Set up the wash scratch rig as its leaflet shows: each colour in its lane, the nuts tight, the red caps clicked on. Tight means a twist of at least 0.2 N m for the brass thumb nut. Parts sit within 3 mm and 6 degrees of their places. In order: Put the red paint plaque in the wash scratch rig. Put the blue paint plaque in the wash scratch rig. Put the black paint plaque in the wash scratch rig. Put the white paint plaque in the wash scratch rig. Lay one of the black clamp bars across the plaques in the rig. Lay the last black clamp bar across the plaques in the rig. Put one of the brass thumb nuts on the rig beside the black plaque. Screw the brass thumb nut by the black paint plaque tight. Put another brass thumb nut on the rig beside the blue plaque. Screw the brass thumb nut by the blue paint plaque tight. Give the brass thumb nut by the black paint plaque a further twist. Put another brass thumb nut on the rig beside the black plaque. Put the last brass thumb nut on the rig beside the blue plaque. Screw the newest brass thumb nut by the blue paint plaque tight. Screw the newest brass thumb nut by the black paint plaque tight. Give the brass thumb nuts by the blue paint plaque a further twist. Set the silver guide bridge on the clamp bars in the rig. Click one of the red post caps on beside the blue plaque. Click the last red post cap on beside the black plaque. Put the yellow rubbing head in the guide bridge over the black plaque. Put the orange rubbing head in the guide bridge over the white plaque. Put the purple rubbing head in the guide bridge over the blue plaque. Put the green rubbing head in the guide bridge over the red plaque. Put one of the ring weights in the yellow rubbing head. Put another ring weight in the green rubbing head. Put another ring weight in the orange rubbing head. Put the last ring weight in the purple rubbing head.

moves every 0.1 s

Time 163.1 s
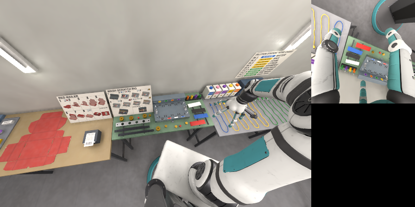C557 R621657334500600500408500538158t500410647i585472647m553573647r447573647l415472647e574534267 E523557

R500499499
B502500504
B506499514
B513497528
B519496541
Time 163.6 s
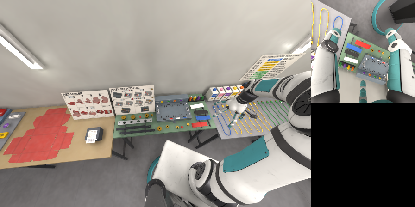C557 R621656334500600500408500538158t500410647i585472647m553573647r447573647l415472647e574534266 E523557

B525495553
B529495562
B532495569
B533495573
B534494574
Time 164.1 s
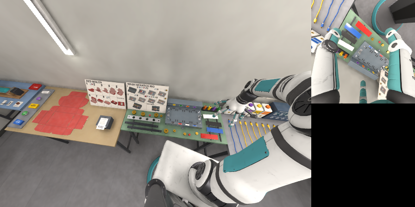C557 R621657334500600500408500538158t500410647i585472647m553573647r447573647l415472647e574534264 E523557

B533494571
B530495566
B527496558
B522496548
B516497536
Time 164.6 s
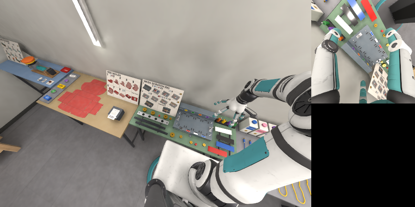C557 R621657334500600500408500538158t500410647i585472647m553573647r447573647l415472647e574534265 E523557

R500499497 B510498523
hold
hold
B500500500
R500502499
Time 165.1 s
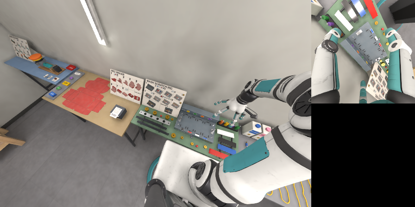C557 R621657334500600500408500538158t500410647i585472647m553573647r447573647l415472647e574534267 E523557

R501507500e501508501
R501514500e500515500
R500520499e500520500
R499524498e501522502
R500524498e501522502
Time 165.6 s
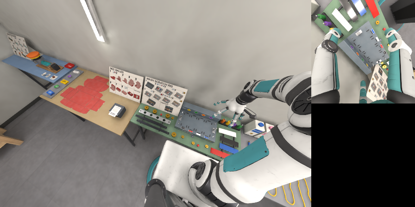C557 R621658334500600500408500538158t500410647i585472647m553573647r447573647l415472647e574533267 E523557

R500521499e500521500
R500520499e500521500
R500520498e500521500
R500519498e500520500
R500518499e500520500
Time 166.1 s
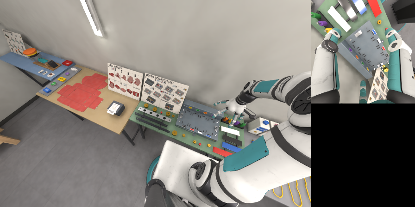C557 R621659334500600500408500538158t500410647i585472647m553573647r447573647l415472647e575534267 E523557

R500518499e500520500
R500519499e500520500
R500519498e500520500
R500516498e499519499
R500511499e498517497
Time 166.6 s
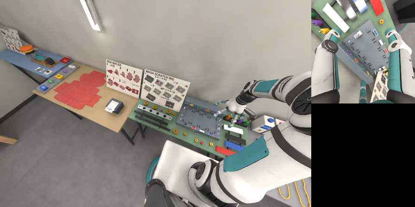C557 R621658334500600500408500538158t500410647i585472647m553573647r447573647l415472647e574534267 E523557

Re498510498
hold
hold
hold
hold
E498500
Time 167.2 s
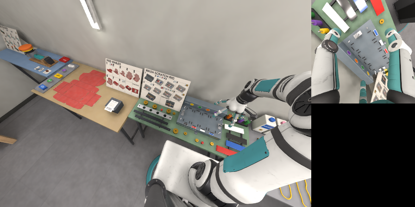C557 R621657334500600500408500538158t500410647i585472647m553573647r447573647l415472647e574534267 E523557

E481499
E452497
E418495
E394494
E387493
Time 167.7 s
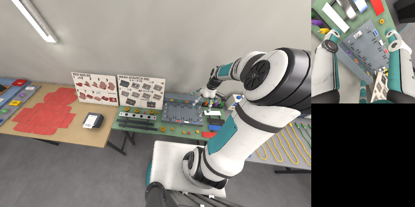C556 R579657368500600500400500504158t500410647i585472647m553573647r447573647l415472647e558535289 E503555

E401494
E432496
hold
hold
hold
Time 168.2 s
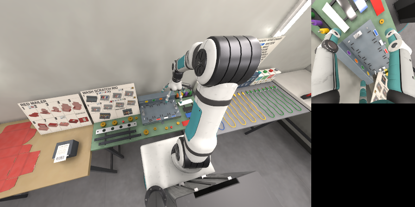C555 R536657385500600500403500475158t500410647i585472647m553573647r447573647l415472647e539535302 E486554

hold
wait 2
R494499499501502500500
R485499498501504501500
R475501494502506502500
R467503491502507502500
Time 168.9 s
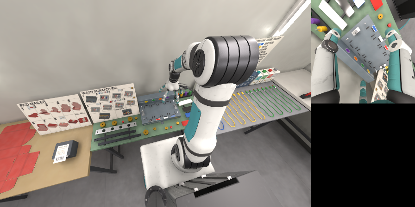C555 R531658384499600501402500478158t500410647i585472647m553573647r447573647l415472647e537535301 E486554

R461502489503509502500
R457501488503510503500
R456501488503510503500
R457501489503510503500
R456502488503510504500
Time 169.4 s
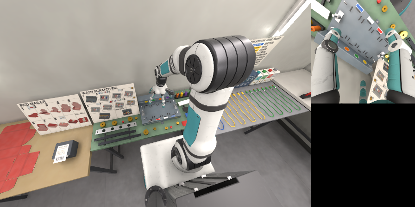C555 R506659378496600507400496498158t500410647i585472647m553573647r447573647l415472647e532534297 E486554

R454502489503511504500
R454501490503511503500
R455501490503510503500
R456501490503510504500
R456502490503510504500
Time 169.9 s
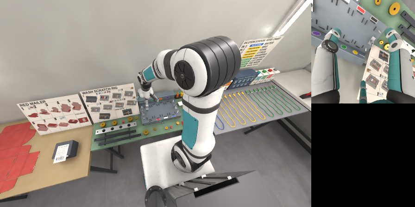C555 R480660373493599514402491517158t500410647i585472647m553573647r447573647l415472647e526534296 E486554

R455502490503510503500
R454502490503510503500
R453501491503510504500
R454500491503510504500
R455500491503510503500
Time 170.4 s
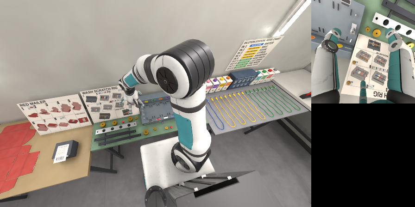C555 R455662368492597521408484535158t500410647i585472647m553573647r447573647l415472647e516537298 E486554

R456500491503511503500
R457501490503511504500
R457502490503510504500
R457502490503510503500
R458502491503510503500
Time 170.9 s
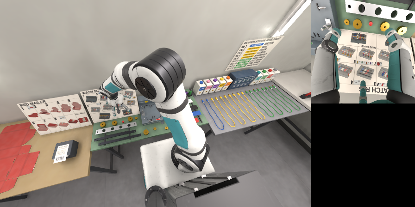C555 R430663363492595529417477552158t500410647i585472647m553573647r447573647l415472647e503542299 E486554

R464502492503508503500
R471502494503506503500
R480501495502505502500
R488500497501503501500
R495499498
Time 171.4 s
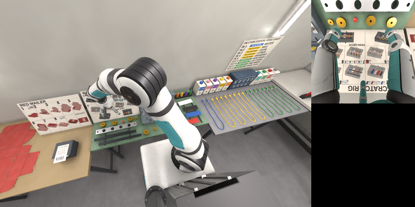C555 R416664361493594533425473560158t500410647i585472647m553573647r447573647l415472647e494547299 E486554

hold
hold
hold
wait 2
R502498499
hold
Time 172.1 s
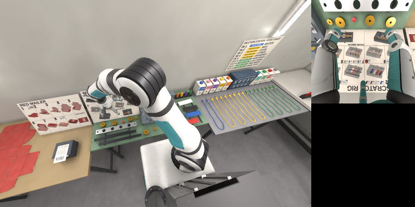C555 R415664360492594533425473560158t500410647i585472647m553573647r447573647l415472647e494547299 E486554

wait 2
Ri502500499l498500499
Ri509497496l491497496
Ri513496493l487496493
Ri517494490l483494490
Ri513496492l487496492
Ri512496491l488496491
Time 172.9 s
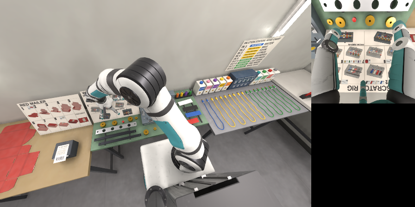C555 R415664360492594533425473560158t500410647i602467638m553573647r447573647l398467638e494547299 E486554

Ri510497492l490497492
Ri508497493l492497493
hold
R506498500
R512498502499500500500
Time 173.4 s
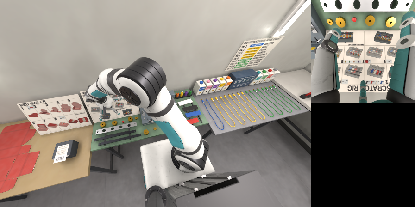C555 R416664361492594533425473560158t500410647i612463629m553573647r447573647l388463629e495547299 E486554

R521498504497500500500
R529499507496500499500
R535499509496500499500
R538499509495500499500
R540498510494500499500
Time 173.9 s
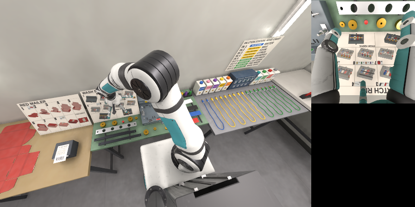C555 R431664365493596526424478562158t500410647i612463629m553573647r447573647l388463629e503543300 E486554

R541499511494500498500
R537499510495501498500
R530498508496501499500
R522497506497500499500
R517498504
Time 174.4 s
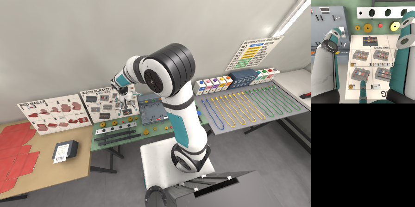C555 R448663370495598518424485563158t500410647i612463629m553573647r447573647l388463629e510540302 E486554

R511498502499500499500
hold
hold
R501499499
hold
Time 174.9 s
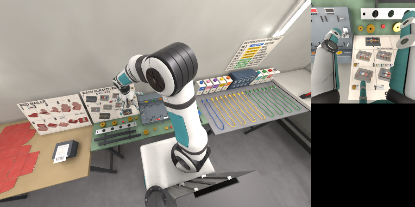C555 R451663370496599517424486564158t500410647i612463629m553573647r447573647l388463629e511540302 E486554

R506499500500501500500
R513500501499502500500
R523500501498503500500
R533502502497504500500
R539502501496505500500
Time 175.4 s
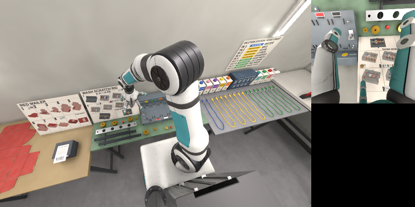C555 R460664371497599514427488567158t500410647i612463629m553573647r447573647l388463629e515539302 E486554

R542502501495506500500
R544503501495506500500
R545505501496506499500
R544507502496506499500
R543509503497506499500
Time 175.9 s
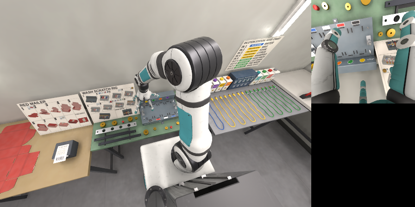C555 R483667372498600506435494576158t500410647i612463629m553573647r447573647l388463629e523537303 E486554

R543510505497506499500
R544510505497506499500
R541510504498505499500
R534509503498504499500
R525506502498504499500
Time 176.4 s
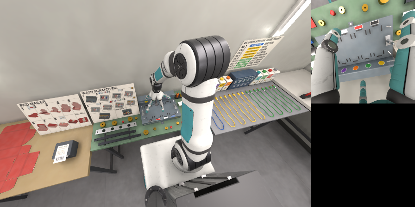C555 R504673375500600501443499582158t500410647i612463629m553573647r447573647l388463629e528537307 E486554

R517504501
R510502500500501500500
hold
hold
hold
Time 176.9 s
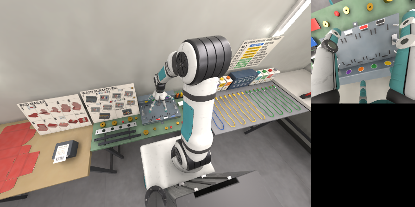C555 R509674375500600500445500583158t500410647i612463629m553573647r447573647l388463629e529538308 E486554

hold
R508500497500501500500t500502500m499499500r501499500
R516502495500502500500t500505500m497496500r503496500
R525502493500503500500t500508500m495493500r505493500
R532502492500504500500t500510500m494492500r506492500
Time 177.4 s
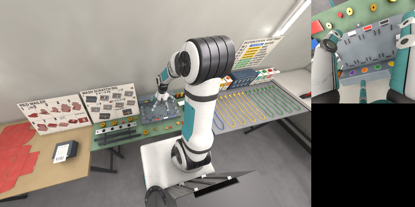C555 R515675374500600500447500585154t500415647i612463629m550569647r450569647l388463629e532537307 E486554

R538502490500504500500t500510500m494491500r506491500
R541503489500505500500t500508500m494491500r506491500
R542504488500505500500t500506500m494491500r506491500
R543504486500505499500t500505500m493491500r507491500
R542505485500505499500t500506500m493491500r507491500
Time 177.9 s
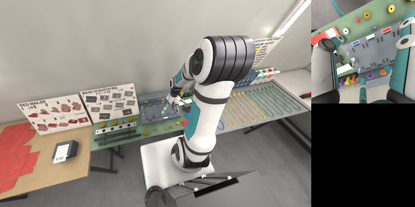C555 R536677368500600500455500589124t500428647i612463629m541555647r459555647l388463629e539535304 E486554

R542505486500505499500t500507500m493491500r507491500
R541506487500505499500t500508500m493491500r507491500
R541508486500505500500t500508500m493491500r507491500
R540510487500505500500t500508500m493491500r507491500
R540511489500505499500t500508499m493490499r507490499
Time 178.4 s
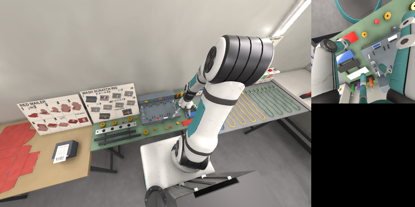C555 R558681362499600500463500593094t500439647i612463629m530542647r469542647l388463629e546536304 E486554

R540511490500505499500t500508500m496494499r504494499
R540510491500504499500t500509500m497496499r503496499
R534509491500503499500t500510500m498497498r502497498
R526507491500503499500t500511498
R518504494t500504499m497495498r503495498
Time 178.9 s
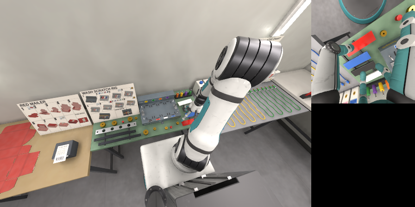C555 R577687357499600500470500595072t500453646i612463629m525535645r475535645l388463629e555538307 E486554

R512503496500501499500t500513497i496502504m492489496r508489496l504502504
R506501498t500501501i501500500m500500499r500500499l499500500
Rt500504499m500501500r500501500
R500499499t500497499m504506501r496506501
Rm502503501r498503501
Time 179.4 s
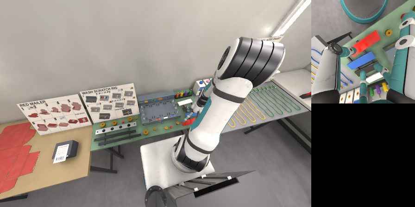C555 R580688356500600500471500596063t500460645i613464629m523532643r477532643l387464629e557539307 E486554

hold
hold
R499500500
hold
R499500499
hold
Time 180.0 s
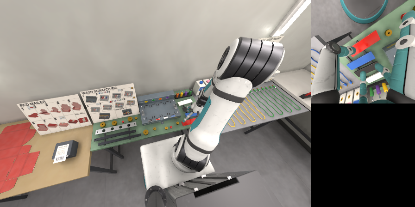C555 R580688356500600500471500596067t500458644i613463629m524533644r476533644l387463629e556539307 E486554

hold
hold
Rt500503503i500500499m499498503r501498503l502501501
Rl514505511
Rl517505513
Ri499500500l518505512
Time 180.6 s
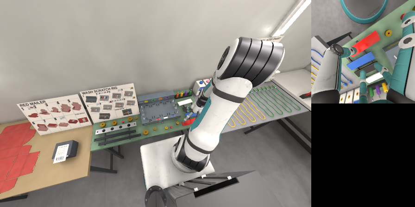C555 R580688356500600500471500596063t500461647i612464629m523532647r477532647l399467639e556539307 E486554

Rr501499500l515505508
Rl510503505
Ri501500499
hold
hold
Rl486496492
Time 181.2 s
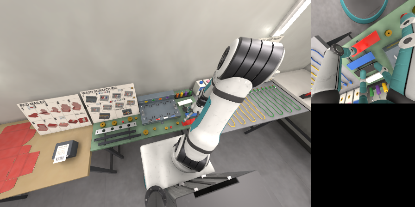C555 R580688356500600500471500596062t500461647i610464630m523532647r477531647l412471645e556539307 E486554

hold
Rl487496492
Rl494498495
hold
hold
hold
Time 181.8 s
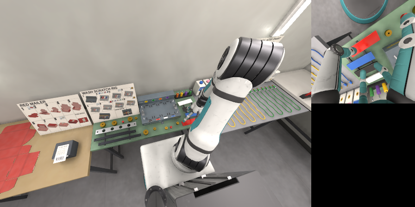C555 R580688356500600500471500596062t500461647i610464630m523532647r477531647l397467636e556539307 E486554

hold
hold
R498505498500501499500
R496512497501502498500
R493519496501502496500
R491524495501502494500
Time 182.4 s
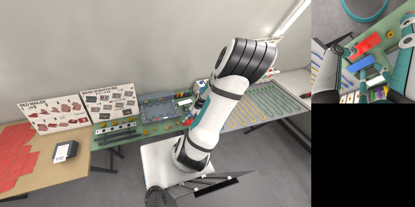C555 R578694355505600501474501596062t500461647i610464630m523532647r477531647l397467636e557540311 E486554

R491525495502503494500
R492524495502503495500
R493523495501502496500
R496522497
R499518498
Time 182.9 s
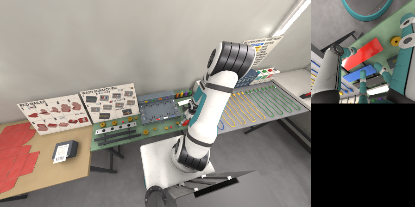C555 R575706353512599502477501597062t500461647i610464630m523532647r477531647l397467636e557547322 E486554

R501513499
R501508499
hold
hold
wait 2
R500500500
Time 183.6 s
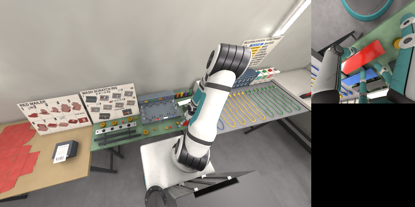C555 R575710353512599502477500597062t500461647i610464630m523532647r477531647l397467636e559550326 E486554

R500501500
R500502500
R500504499
R500505499
R501505500
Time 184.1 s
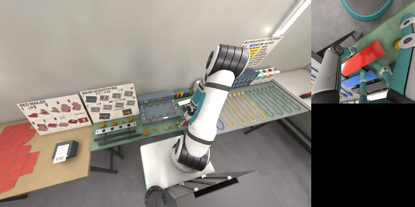C555 R575712353512599502477501597062t500461647i610464630m523532647r477531647l397467636e559551327 E486554

R501504500
R500503500
R500502500
hold
Rr500501500
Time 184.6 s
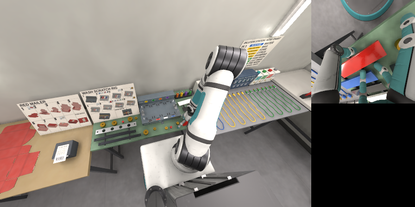C555 R575714353512599503477500597061t500461647i610464630m523532647r477530646l397467636e560553329 E486554

Rr500502501
Rr500503501
Rt500508500m497496500
Rt500505502m498497501r503497501
Rt500505502m498497501
Rt500505502m498497501
Rt500505501m498497501
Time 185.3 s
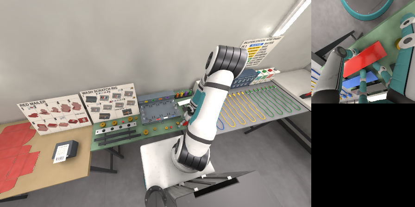C555 R575714354512599503477500597053t500467649i610464630m521528648r479529647l397467636e560553329 E486554

Rt500505501m498497501r501499500
Rt500506501m498497501
hold
Rt500507500r501499500
Rt500507500m499496501
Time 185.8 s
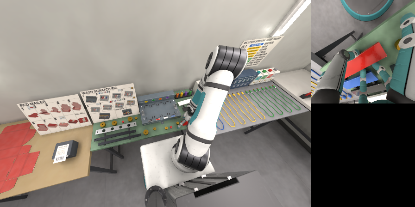C555 R575714353512599502477500597050t500471651i610464630m519528650r480529648l397467636e560553329 E486554

Rt500509499m500495501r502498501
R500500500t500512497r502497500
hold
hold
R500500500t500517494m500496500
R500498500t500517493r502497500
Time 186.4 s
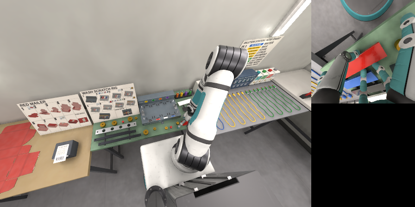C555 R575714353512599503477500597049t500473652i610464630m519529652r481530649l397467636e560552329 E486554

R500495500t500517493
R500492500t500518492
R501490500t500517491m498492498
R501489499t500517491m498492498r501492498
R501489499
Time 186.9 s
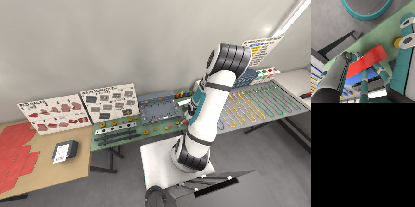C555 R575710353512599503477500597052t500479650i610464630m521535653r481536650l397467636e558550325 E486554

R500491499
R500494499
R500497499
R500498499
hold
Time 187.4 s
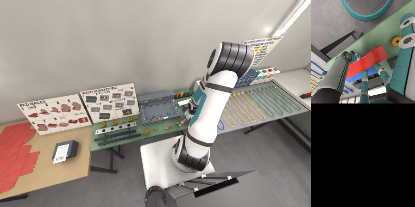C555 R575707353512599502477500597052t500481649i610464630m520536653r481537650l397467636e558548323 E486554

hold
R501492500500498501500
R501483501500495502500
R500476502499493504500
R499472503498491505500
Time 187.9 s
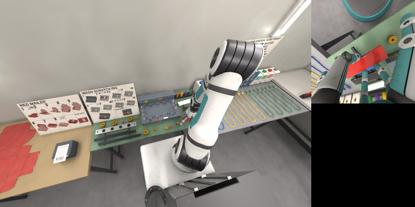C555 R575699354507600502469500595052t500481649i610464630m520536653r481537650l397467636e557544317 E486554

R494468505498487506500
R486467506498484507500
R480474507498483505500
R476484507499482501500
R471492508500482500500
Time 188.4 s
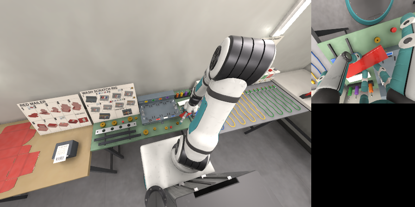C555 R565686358501600500442500581052t500481648i610464630m520536653r481537650l397467636e550537307 E486554

R468494509500482500500
R467496510500481501500
R467497510500481501500
R469498510500482501500
R470497510500482500500t500505500
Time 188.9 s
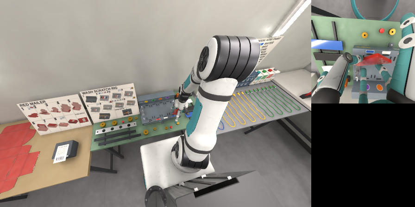C555 R549685363500600500420501559044t500487646i610464630m525537653r482527648l397467636e543537308 E486554

R470497510500482500500t500506500
R469497509500482501500t500507499
R469497509501482501500t500509497m495490498
R469497509501482501500t500510495m496491499
R469498510500482501500t500510494
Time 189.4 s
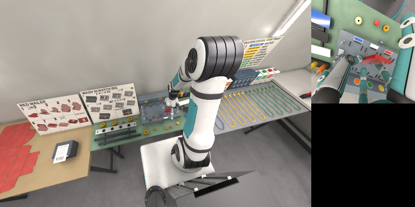C555 R530684369501600500403500525044t500488648i610464630m527538654r482527648l397467636e537538310 E486554

R470498510500482501500
R470500508501482503500
R471503505501483506500
R472504504501483508500
R473504503501484508500
